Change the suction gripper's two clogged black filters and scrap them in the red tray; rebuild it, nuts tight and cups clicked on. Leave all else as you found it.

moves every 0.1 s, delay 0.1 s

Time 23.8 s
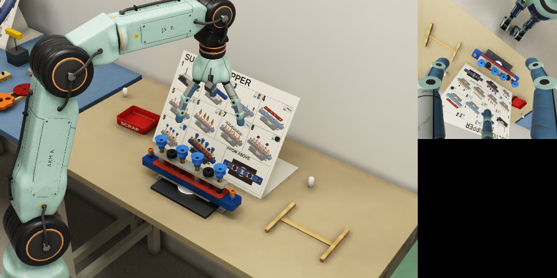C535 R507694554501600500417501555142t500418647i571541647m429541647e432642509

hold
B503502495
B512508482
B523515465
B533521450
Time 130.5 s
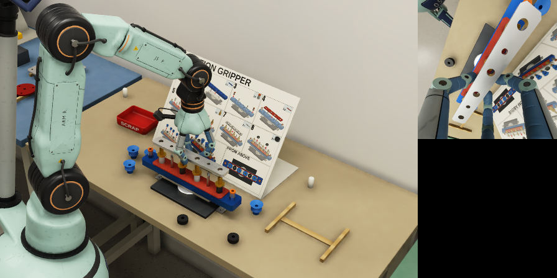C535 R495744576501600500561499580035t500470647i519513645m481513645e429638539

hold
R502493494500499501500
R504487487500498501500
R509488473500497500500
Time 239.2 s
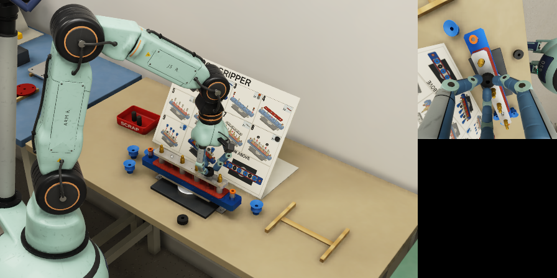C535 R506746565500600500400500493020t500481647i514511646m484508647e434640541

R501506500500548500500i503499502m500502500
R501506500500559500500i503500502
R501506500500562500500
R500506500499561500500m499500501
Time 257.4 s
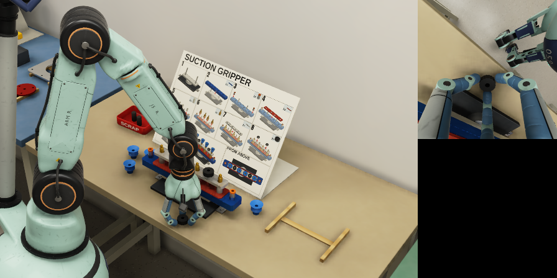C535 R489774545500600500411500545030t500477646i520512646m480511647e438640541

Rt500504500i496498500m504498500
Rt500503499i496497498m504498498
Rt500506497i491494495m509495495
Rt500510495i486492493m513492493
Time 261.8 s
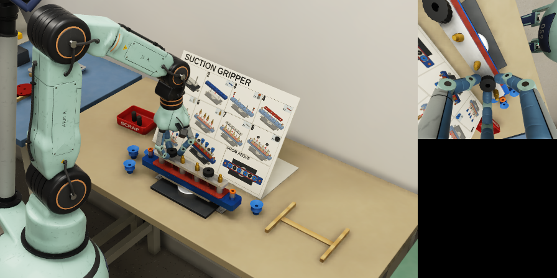C535 R481748585500600500401500513028t500478646i520511646m481510646e426638536

R499487500500497500500t500503501i497498501m502499501
R499490499500482500500t500513495i483490492m516491492
R500497499500467500500t500527485i467481476m533481476
R501500500500460500500t500531480i463479468m537479468
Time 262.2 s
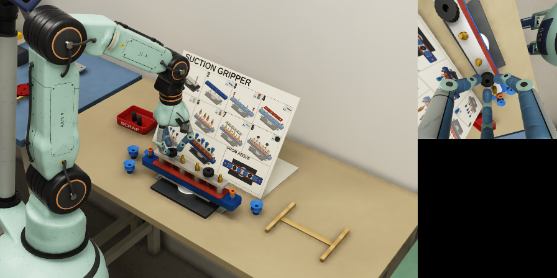C535 R480744585500600500400500501019t500482646i516509646m485508645e424638535

R500500501500461500500t500490506i511507507m489507507
R499501500500475500500
R500503500t500489505
R500505500
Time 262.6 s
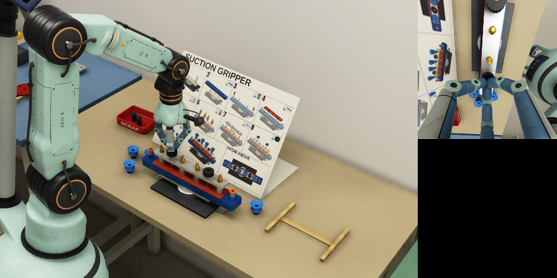C535 R480744585501600500413501451014t500484646i513507645m488507645e424638535

R500507500500504501500m496503502
R500508500500525501500i505503502m495503502
R500507500499548500500i506504503m494503503
R500507500499558500500i507504504m493504504
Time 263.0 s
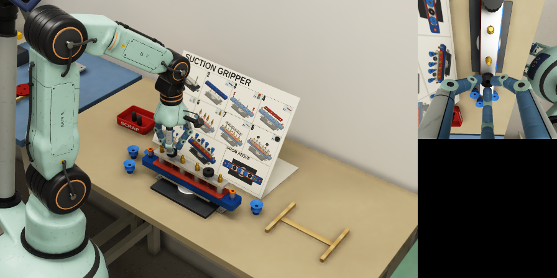C535 R481745585500600500406500465017t500481646i513507644m487508644e425638535

R500507500499561500500i507505504m492504504
R499507500499562500500i508505505m491504505
R499507500499560500500i509506505m490505505
R499507500500561500500
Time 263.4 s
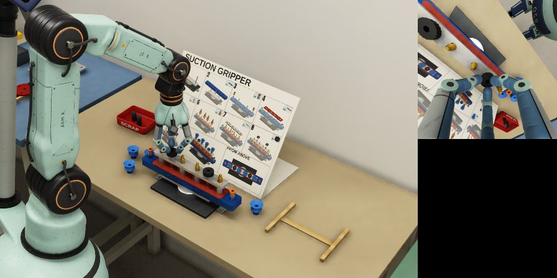C535 R481745585500600500413500549017t500481646i513507644m487508644e425638535

R499507500499562500500i510508506m489506506
R499507500499561500500i511509506m488506506
R499507500499561501500i512509506m487506506
R499508500499561501500i513510506m486507506
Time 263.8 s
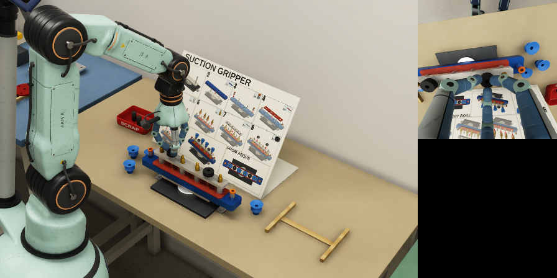C535 R481745585501600500485500599017t500481646i513506645m487508645e425638535

R500508501499561500500i513510506m486507506
R500508501499560500500i514511506m485507506
R500508501500561501500i515511506
R500508501500561501500i516511506m484508506
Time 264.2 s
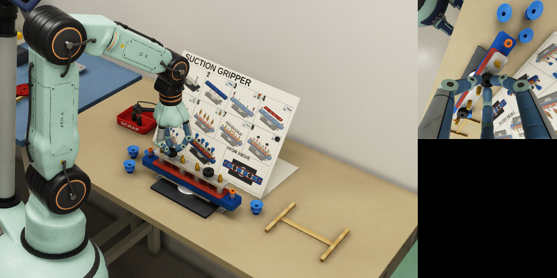C535 R480745584501600500568499573018t500481646i513507645m486508645e425638535

R500508500499560501500i516511506m489506504
R500507500499561501500i516512507m505498498
R500507500499561500500i517513507m508496497
R501508500499561500500i517513508m509495497
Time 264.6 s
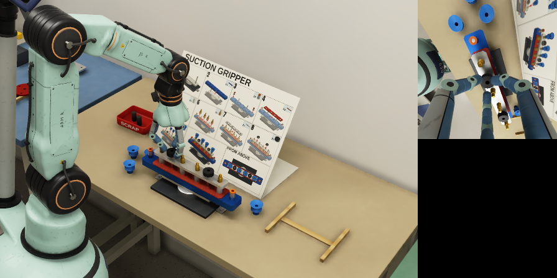C535 R480745585500600501600500492027t500481646i514508645m474514650e425638535

R501508500499561501500i518513508
R501508500499560501500i518513508
R500508499499561501500i519514508
R500508499499562501500
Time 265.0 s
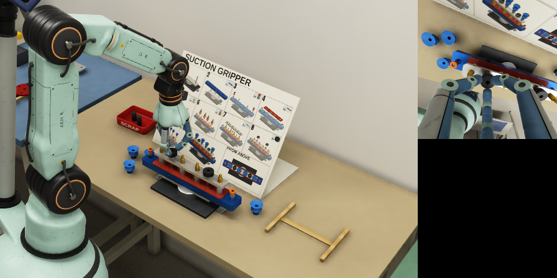C535 R481745585501600501556500417021t500480646i514508645m483510647e424638535

R500508499499561502500i520514507
R500509499500562501500i520514507
R500509499500556501500
R499509499500536501500
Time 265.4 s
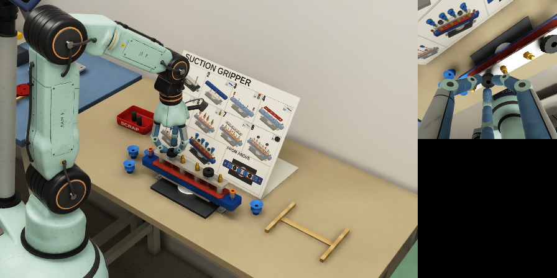C535 R481745585501600500470501405022t500480646i515509646m483510647e425638535

Ri520514507
hold
hold
R499504498t500497500i524516507m498502500
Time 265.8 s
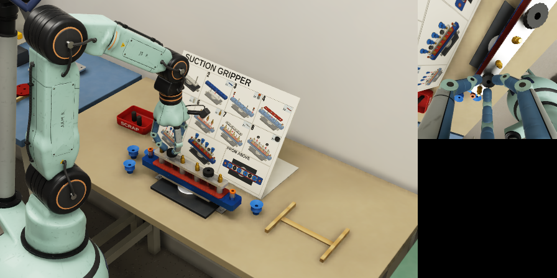C535 R481745585501600500442501418022t500480646i516509646m483510647e425638535

R499500498500497502500i525517507
R500499499501477501500i508505501
R500499500501454500500i488491496
R500499500501443500500i483488494
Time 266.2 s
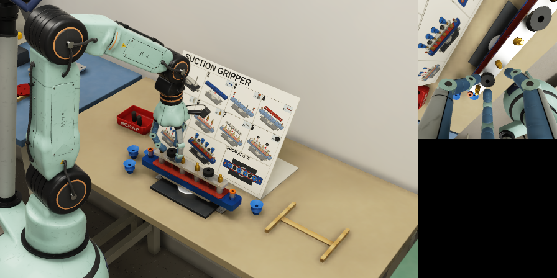C535 R480745584500600500455500411042t500478646i537524653m481511647e425638535

R500499501501440501500i486488495
R501500502501439500500i490488495
R501501501500439500500i497495498
R500500500500439500500i500499500
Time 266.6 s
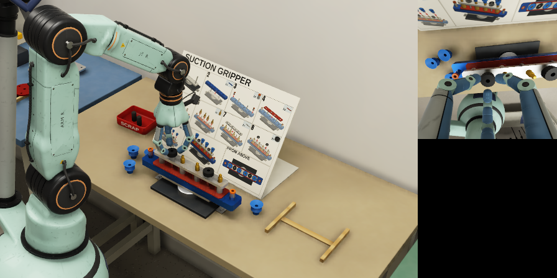C535 R480744585500600500539500408029t500478646i519512646m481511647e424638535

R500500500501441500500
R500500500501441501500
R500500500500440501500
R500500500500440500500
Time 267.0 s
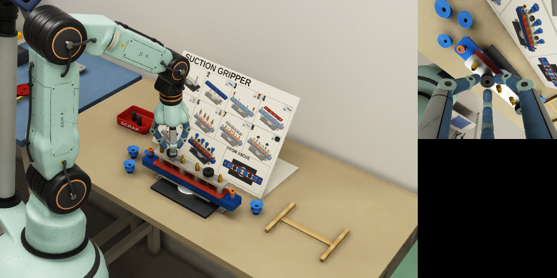C535 R480744585500600500597500474028t500478646i519511646m481511647e424638535

R500500500501440500500
R500500500501440500500
R500500500500440500500
R500500500500440500500
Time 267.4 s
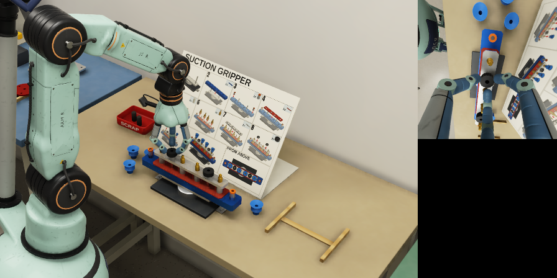C535 R480744585500600500581500559028t500478646i519511646m481511647e424638535

R500500500500441500500t500504500i497498500m503498499
R500500500500440500500t500508497i491495496m511493495
R500500500500440500500t500503500i498499500m502498499
R500500500500440500500t500508497i489494495m511493495
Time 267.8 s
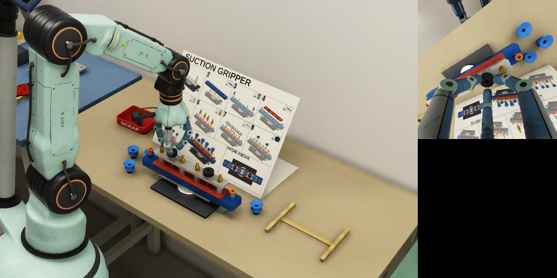C535 R480744585500600500504500600021t500481646i516509646m484509646e424638535

R500500500501440500500t500497502i503501502m497502502
R500500500501440501500t500498501m496502502
R500500500500440500500t500496502i506503503
R500501500500441500500
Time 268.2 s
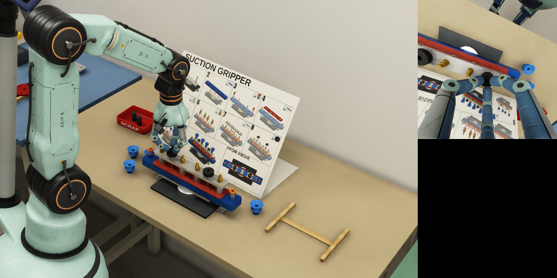C535 R480744585500600500424500565016t500483646i513508645m487508645e424638535

R500501500500440500500
R500501500501440500500
R500503500501444500500
R500505500500465500500
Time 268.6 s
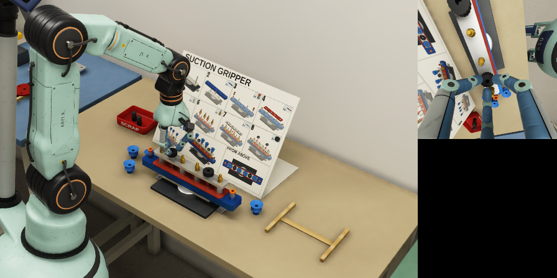C535 R480745585500600500402500481021t500481647i516509647m484509646e425638535

R500506500500492500500
R500505500500523500500
R500505500500548500500
R500505500499559500500
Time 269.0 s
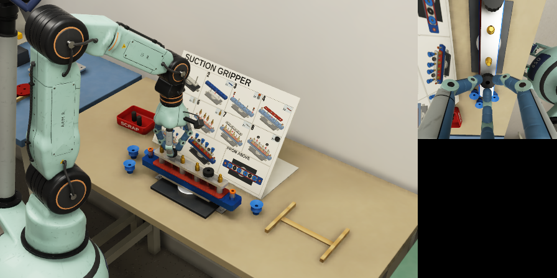C535 R481746585500600500406500465022t500481647i516510646m484509646e425638536

R500504500499561500500
R499504500500561500500
R499504500500562500500
R499504500500561500500m501500500
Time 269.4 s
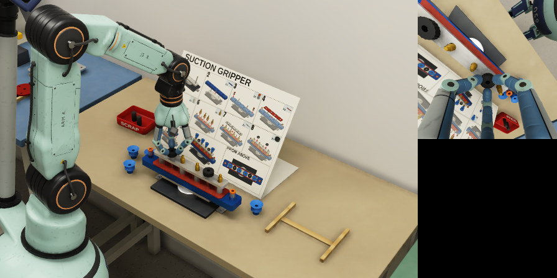C535 R481746585501600500413500549022t500481647i517509646m483509646e425638536

R499504500500561500500
R499504500500562501500
R499504500500561501500i500500501
R499504500499561500500i500500501
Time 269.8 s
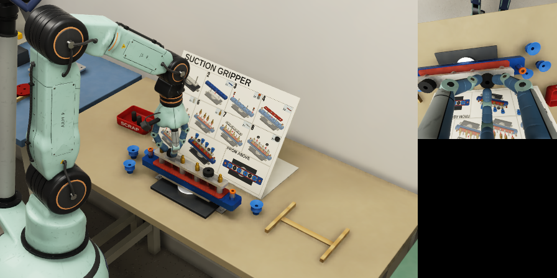C535 R481746585500600500485500599022t500481647i516509646m483509647e425638536

R499504501499561500500t500501500m501501500
R499504501500562500500i500500501
R499504501500561500500m502501500
R499504501500561500500
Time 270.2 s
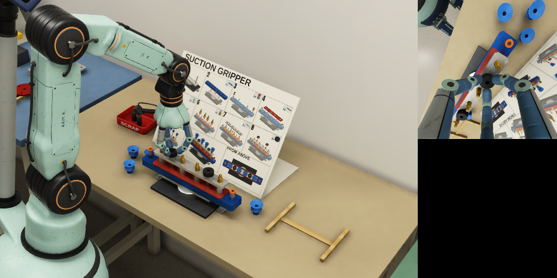C535 R481746584500600500568500574022t500481647i516509646m483509647e425638536

R500504501500562500500t500501500
R500504501500561500500
R500504501499561500500m503500500
R500504501499561500500
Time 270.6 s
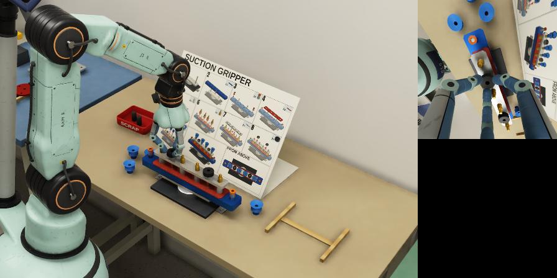C535 R480746584500600500600500492022t500481647i516510647m483510647e425638536

R500504501500562500500t500501500
R500504500500561499500
R500504500499560500500i500499501
R500504500499560500500m503498499
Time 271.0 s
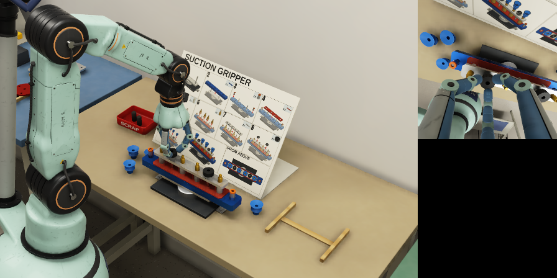C535 R480746585500600500556500417023t500481647i517509647m484511647e425638536

R500504500500561500500m502497499
R500504500500562500500t500502499i497501499
R500503500499557500500t500503499m502495498
R500502500499536500500i496501498
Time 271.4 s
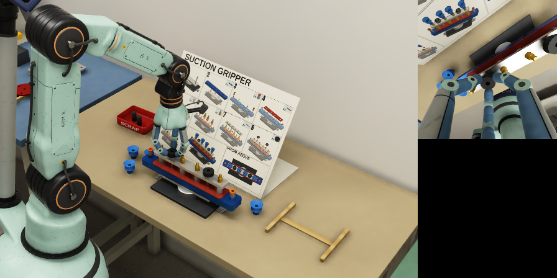C535 R481747585500600500470500405025t500480647i519509648m484512647e425638536

R500502500500514500500i495501498m502494498
hold
Ri494500498m503494498
Rm503494498
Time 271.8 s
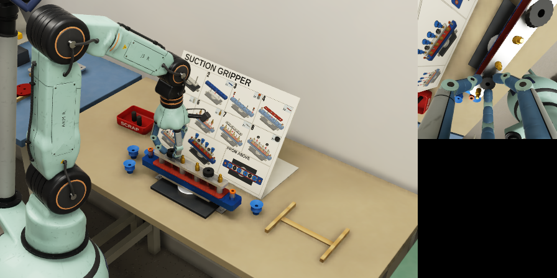C535 R481747585500600500442500419024t500480647i519509647m483511647e426638536

R499500500t500500499i497502498m500495498
R499497500t500499499
R499493501500497500500i498503498m500496498
R500494501500476500500t500500499i498502499m500498499
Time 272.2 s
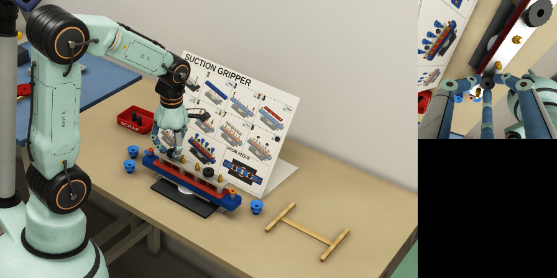C535 R481746584500600500442500418025t500479646i518511646m482508646e425638535

R500498500500453500500t500499500i501500500m499502500
R500500500500443500500i503499501m499504501
R500500500501441500500m499504501
R500500500501439500500
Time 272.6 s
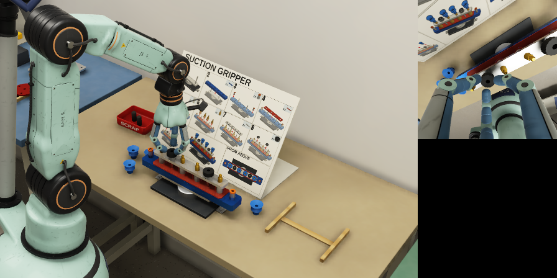C535 R480745585500600500495500400026t500479646i517512646m482509645e425638535

R500500500500440500500
R500500500500441500500
R500500500500441501500
R500500500500441501500
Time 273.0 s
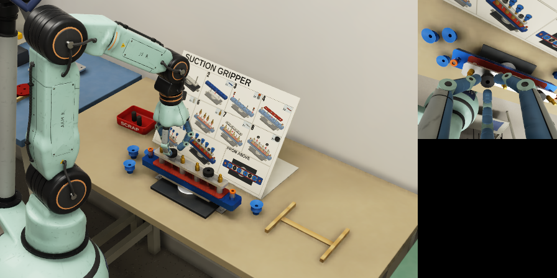C535 R480745585501600500576500435027t500478646i519511646m481511646e425638535

R500500500501441500500
R500500500501440500500
R500500499500440500500
R500500500500440500500
